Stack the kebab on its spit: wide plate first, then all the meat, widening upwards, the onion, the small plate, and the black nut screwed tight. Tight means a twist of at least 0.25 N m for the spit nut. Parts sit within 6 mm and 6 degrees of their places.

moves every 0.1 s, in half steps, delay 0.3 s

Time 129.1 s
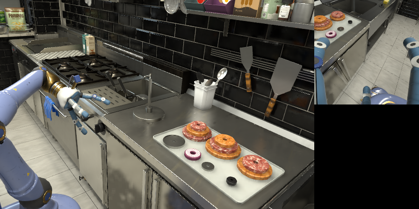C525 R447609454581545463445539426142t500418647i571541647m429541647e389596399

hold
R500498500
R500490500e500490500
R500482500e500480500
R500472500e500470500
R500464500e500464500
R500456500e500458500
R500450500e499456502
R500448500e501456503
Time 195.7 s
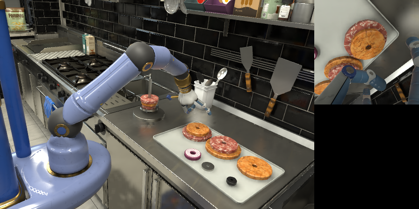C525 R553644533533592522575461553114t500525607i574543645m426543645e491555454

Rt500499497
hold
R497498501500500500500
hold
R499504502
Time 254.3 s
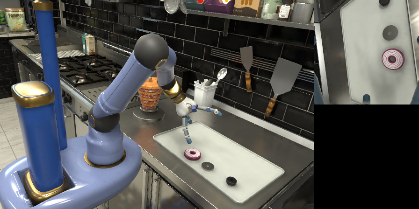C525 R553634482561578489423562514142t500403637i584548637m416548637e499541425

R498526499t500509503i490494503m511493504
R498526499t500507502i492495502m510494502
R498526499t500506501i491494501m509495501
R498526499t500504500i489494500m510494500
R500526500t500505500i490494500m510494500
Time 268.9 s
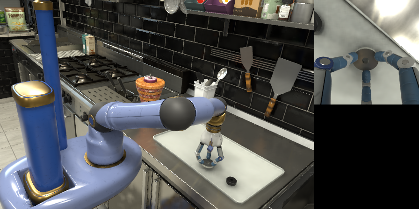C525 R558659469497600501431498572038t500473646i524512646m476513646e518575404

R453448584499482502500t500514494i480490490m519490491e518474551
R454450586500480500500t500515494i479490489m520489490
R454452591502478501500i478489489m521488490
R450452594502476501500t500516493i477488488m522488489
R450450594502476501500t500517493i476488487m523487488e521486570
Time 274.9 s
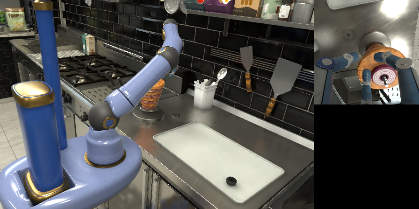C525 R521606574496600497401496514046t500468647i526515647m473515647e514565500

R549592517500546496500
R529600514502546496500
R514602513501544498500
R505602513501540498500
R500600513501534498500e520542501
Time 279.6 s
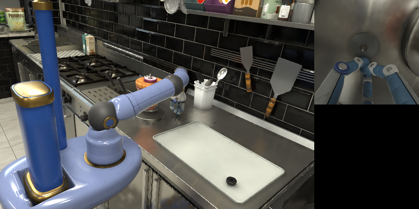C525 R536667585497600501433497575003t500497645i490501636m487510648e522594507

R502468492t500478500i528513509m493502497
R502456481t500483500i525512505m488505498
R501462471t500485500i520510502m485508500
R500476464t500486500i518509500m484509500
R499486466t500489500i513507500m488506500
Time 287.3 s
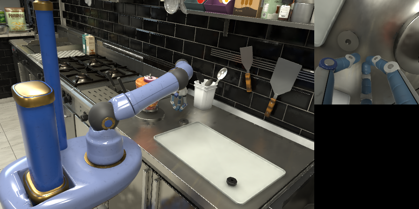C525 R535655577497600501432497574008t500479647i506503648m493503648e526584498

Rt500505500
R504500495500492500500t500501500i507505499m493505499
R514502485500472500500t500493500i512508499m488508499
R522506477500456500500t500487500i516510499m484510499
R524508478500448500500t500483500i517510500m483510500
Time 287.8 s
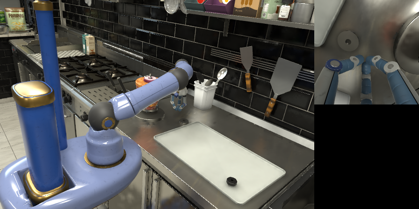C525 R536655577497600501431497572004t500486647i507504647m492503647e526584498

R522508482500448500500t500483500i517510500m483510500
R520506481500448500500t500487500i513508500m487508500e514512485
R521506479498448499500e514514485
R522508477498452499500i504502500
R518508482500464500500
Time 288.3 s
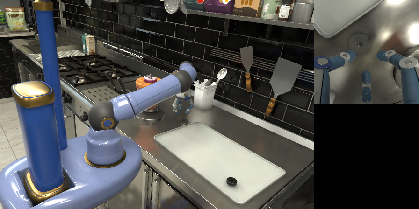C525 R542657570497600499406497535056t500463647i531518646m469518647e529585493

R509504491500482500500
hold
R500500500
hold
R500506500
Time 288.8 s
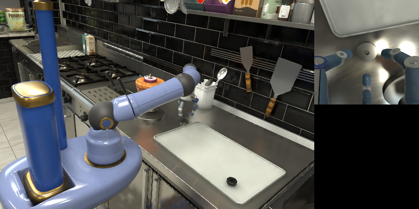C525 R547658566497600498400497510064t500460647i534520646m465520647e531587490

R500522500
R502536501
R502536501
R499530502
R498524499
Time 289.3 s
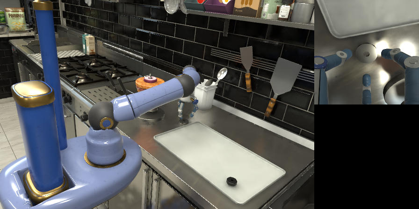C525 R547663566497600498401497510064t500460647i534520646m465520647e532589490

R500516500
hold
hold
hold
Rt500505500i496498500m504498500
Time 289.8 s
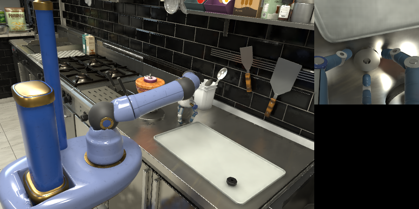C525 R547668566497600498401497510064t500460647i534520646m465520647e532591491

hold
Rt500505500i496498500m504497500
Rt500505500i496498500m504497500
Rt500505500i496498500m504497500
Rt500505500i496498500m504498500
Rt500505500i496498500m504498500
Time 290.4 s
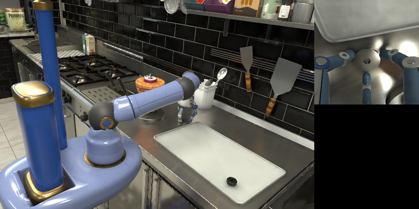C525 R547668566497600498401497510052t500467647i530517646m470517647e532591491

Rt500500499i499499500m504498500
Rt500499500i501500500m501499500
Rt500506498i494496498m505497498
Rt500508498i492496497m507496497
Ri493496498
Rt500504499i494497498m506497498
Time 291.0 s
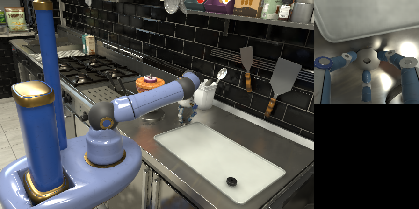C525 R547668566497600498401497510045t500470647i527516647m474514647e532591491

Rt500505499i493496498m507497498
Ri492495497m508496497
Rt500506498i490494497m509495497
Rt500507497i489494496m510494496
Rt500508497i488493496m511494496
Rt500509497i487493495m512493495
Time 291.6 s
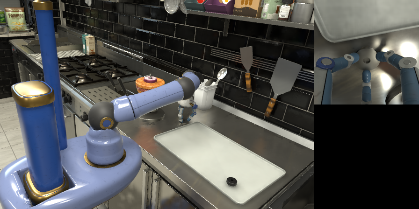C525 R547668566497600498401498510037t500475646i525514646m477513646e532591491

R501494498t500510496i486492494m513492494
R501474498
R500448500500498500500e496480494
R500426500e495476497
R500416500500496500500
R498410499500494500500
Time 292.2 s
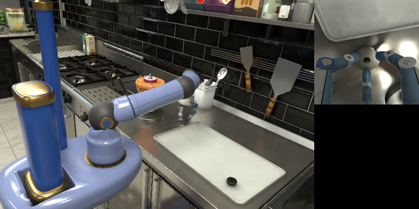C525 R547662566497600498400498509037t500475646i525513646m478513646e532588490

R496410498500494500500
R498412499500494500500
R501412498500492500500
R502412496499490502500e482472509
R502410496499490502500e480476513
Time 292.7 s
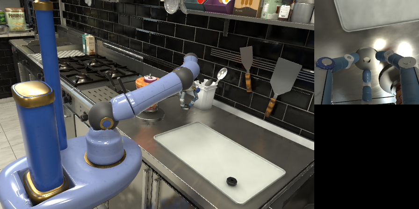C525 R547640566498600498400498505037t500475646i525513646m478513646e528578490

R496414500500492500500
R487416505498492499500
R476420508498492499500
R464428514500492500500
R452434517500492500500
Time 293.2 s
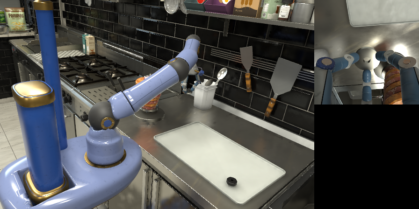C525 R546617566497600498400497497037t500475646i525513646m478514646e522571494

R442446519500492500500
R437460520500492500500
R435474520500492500500
R437484520500492500500
R434492521500492500500
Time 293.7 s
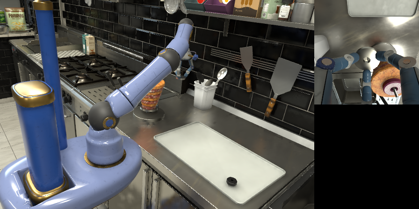C525 R534601570498600498401497489037t500475646i525513646m478514646e513564500

R431496522500494500500
R431496522500494500500
R434496521
R434498521499496502500
R433502523499496502500
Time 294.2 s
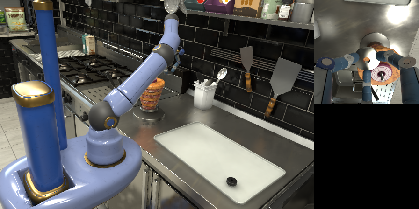C525 R518599575498600498401498484037t500475646i525513646m478514646e509561502

R436502522502496501500
R442500519
R456498512
R479500506
R495500502
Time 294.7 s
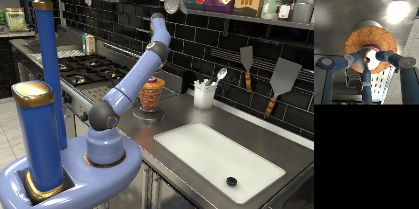C525 R499599582498600498402498480037t500475646i525513646m478514646e502560508

hold
hold
hold
R503504499
R502508501
R500510500
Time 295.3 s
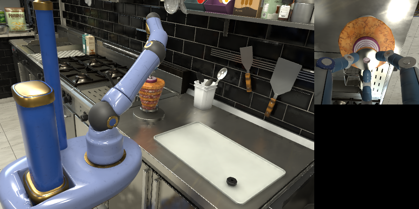C525 R497599583498600498402498480037t500475646i525513646m478514646e501560508

R499508502
R500508500
R500510500
R500510500
R500508500
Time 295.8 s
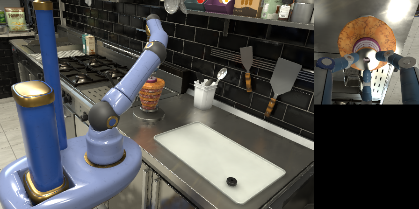C525 R497602583498600498402498480037t500475646i525513646m478514646e502560508

R500508500
R502508501
R502510501
R501510498
R499510497
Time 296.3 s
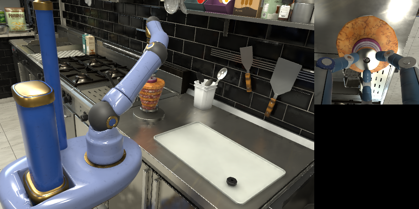C525 R497604583498600498402498480037t500475646i525513646m478514646e503561508

R499508497
R498510499
R498510499
R500508500
R500506500
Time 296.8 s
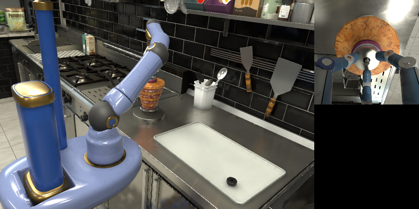C525 R497607583498600498402498480037t500475646i525513646m478514646e504561507

hold
hold
hold
R500500500t500509496m512493494
Rt500500499i494498498m503498498
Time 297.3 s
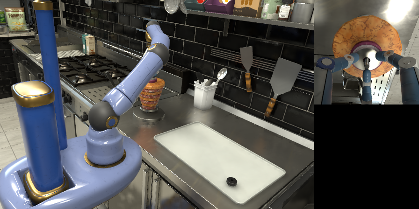C525 R497609583498600498402498480037t500475646i525513646m478514646e505562507

R500500500500502500500t500489500i505504500m492504500
Rt500485501i510507501m488507501
Ri511507501m488507501
R500496496i506504501m493504501
R497482474e512490479
R497470447
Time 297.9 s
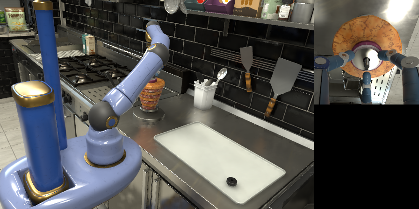C525 R497609583498600498402498481059t500462646i533518646m468519646e505562507

R515482418500504500500
R539506401497512501500
R559528393497518501500e553478390
R568538393499520502500e550486388
R569540394499522502500e541490389
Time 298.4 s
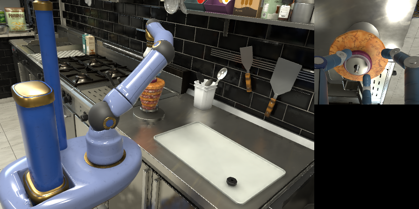C525 R500607568498600498401498485064t500460646i535520647m465520647e512555491

R569540394497524501500e528494391
R571540395497528501500e519498396
R570540396497528501500
R566540396497528501500
R563538397497530501500
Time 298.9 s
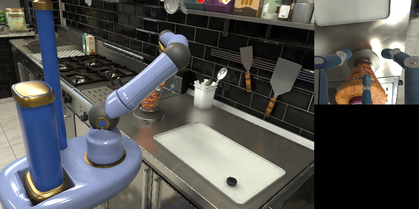C525 R517617540498600499400498506064t500460646i535520647m465520647e521553462

R565538398500532500500e496508411
R566540401500532500500e495514415
R567540399498530499500e491514422
R567538399497530501500
R569538400498532499500
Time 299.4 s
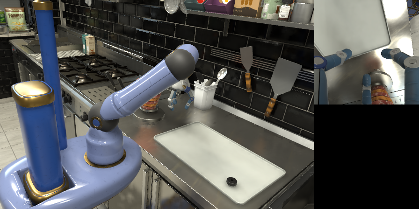C525 R533628514497600500406497533064t500460646i535520647m465520647e520554437

R569540400498532499500
R567540399498530499500e486522442
R565542398498528499500e489526446
R566544396498526499500e489526450
R568542397498526499500e491526455
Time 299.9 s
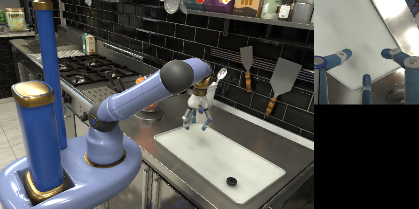C525 R550638488496600500419497558064t500460646i535520647m465520647e516558419

R568542397498526499500e495530460
R569542398499522497500e497532465
R569538400499520497500e500534469
R564532404498516499500e503534475
R554524422498512499500
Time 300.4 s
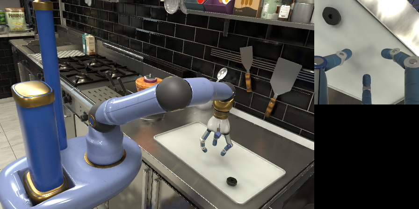C525 R566648464496600501433497574064t500460646i535520647m465520647e515565409

R538518445499506497500
R520510472
R507502490
hold
hold
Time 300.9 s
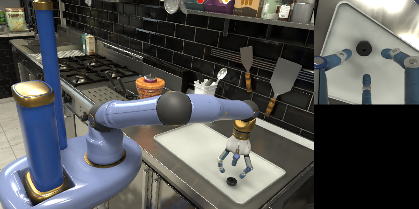C525 R579656444496600501442497581064t500460646i535520647m465520647e515573403

R499518497500502500500t500503500i497498500m502498500
R499538493t500505500i496498500m504497500
R499546493t500501500i499500500m501499500
R497538496t500504500i494497499m506497499e505522494
R496528498t500502500i498499500m502499500
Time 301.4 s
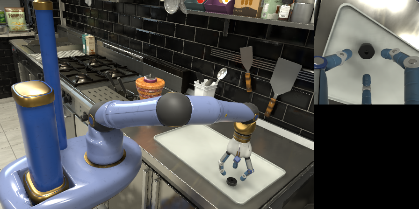C525 R579660443497600501442497582059t500463646i532519647m467519647e516575402

R498520499t500505499i494496498m506497499
R500510500t500499500i501500500m500500501
Rt500499500
hold
Rm499501500
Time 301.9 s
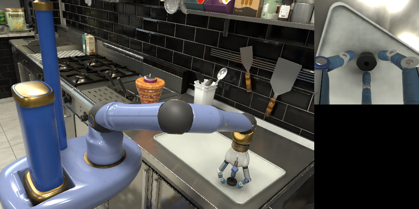C525 R579667442497600501442497581049t500467646i528516646m472516646e517578401

Rt500502500i498499500m503498499
Rt500504500i496498500m505497499
Rm505497500
Rt500504500i496498500m504498500
Rt500504500i496498500m504498500
Rt500504500i496498500m504498500
Rt500504500i496498500m504498500
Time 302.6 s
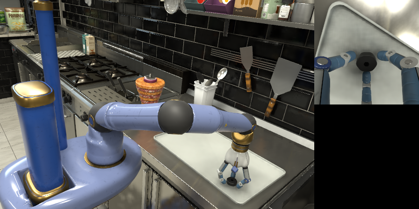C525 R579667442497600501442497582044t500469646i526515646m475514646e517578401

Rt500504500i496498500m504498500
Rt500501500i499499500m501499500
Rt500511496i485491493m515491493
Rt500522489i472484483m528484482
Rt500529484i465479474m535480473
Rm534481474
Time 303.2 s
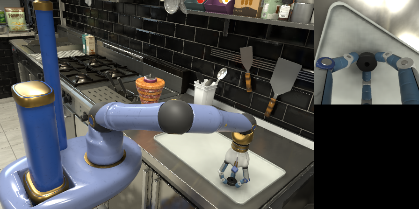C525 R579667442497600501442497582035t500474647i523513647m479512647e517578401

R500496500t500524487i468481478m531484479
R500478500t500519492i475485485m525488486
R497458507
R482448533500492500500
R465448559500482500500e492468512
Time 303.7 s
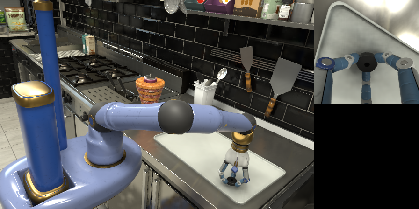C525 R579666442497600501442497581031t500476645i521513646m481510645e516577401

R452452577500474500500e495470515
R446458583499472502500t500522489i471483482m528486483e498470519
R445462587499468502500t500525487i468481478m531485479e501472525
R443460590501464503500t500527485i465479475m534483476e503474526
R442462587502460501500e507480528
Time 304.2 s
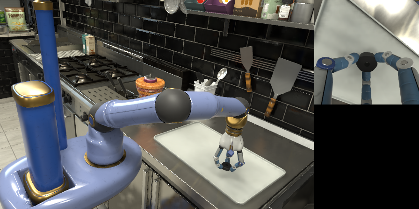C525 R571654454497600500432498573031t500476646i521512646m481510645e515569405

R445464587502458501500e512484530
R448464588501456503500e516486536
R449462591501456503500e519488543
R447460590500454500500e520490545
R448460588500452500500
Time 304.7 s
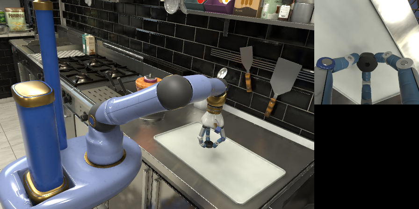C525 R557644476497600499411498545031t500476645i521513646m481510645e517563413

R449462586502452501500
R452462586501450503500
R451462587501450503500i466478474m535484476
R452464590500450500500e525502568
R448464588500450500500e521504570
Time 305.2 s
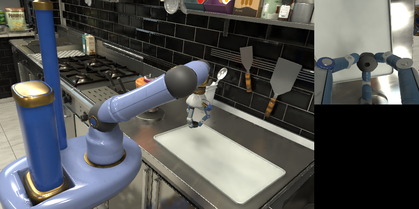C525 R545633499498600498400498504031t500476645i521513646m481510645e522560427

R446462587502450501500e517502575
R447462586502452501500e512500577
R447462586502452501500
R447462586500452500500
R446462585500454500500
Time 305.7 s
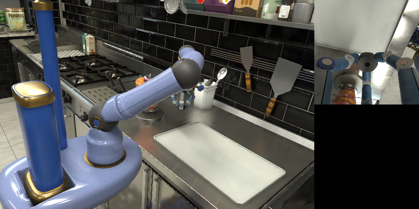C525 R533623522499600497409497459031t500476645i522512646m481511645e527560447

R447460586502456501500
R451458587502458501500e487506591
R450458589503460499500e480508597
R449462591503462499500
R446466589500464500500
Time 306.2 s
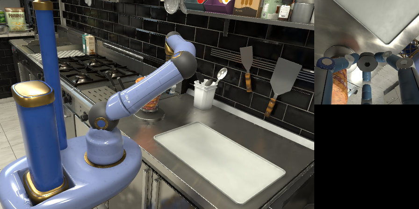C525 R521613545499600496434497425031t500476645i522512646m481511645e525560471

R444470588500468500500
R444472588503472499500
R447472586503476499500i465480474m534485476
R456480572503484499500e440516578
R467492555e453516560
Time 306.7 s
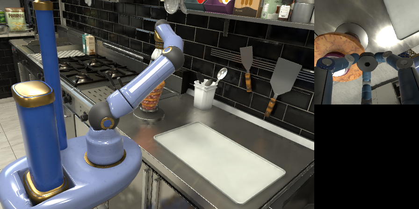C525 R508604569500600496462496407031t500476645i522512646m482511645e513561497

R483500530
R496500509501500498500
hold
hold
hold
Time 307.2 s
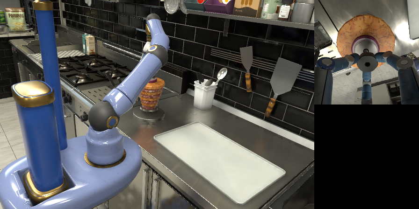C525 R500601584501600496471497404031t500477645i522513646m482511645e503564510

R500502500
R499506502
R499508502
R500508500
R501510498
R501510498
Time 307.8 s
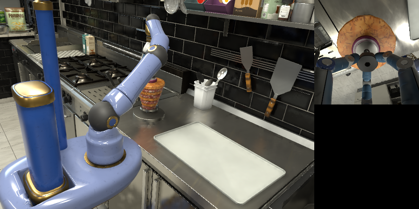C525 R500602584501600496472497404031t500477645i522513646m482511645e503565510

R502510501
R502510501
R500512500
R501508498t501525487i464479474m534485477
R498506499
